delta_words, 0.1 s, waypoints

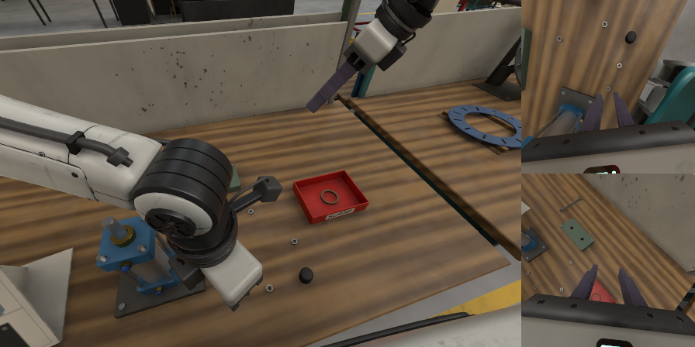R 126 233 426, -42 87 27, 55 0 83, 50. L -60 393 106, -1 100 0, 71 0 -71, 26. Base. Camera 492, 0 74 67, 100 0 0

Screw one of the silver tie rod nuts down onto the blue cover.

R up 1 tipaway 0 L down 63 near 1 tipaway 0 B500500500
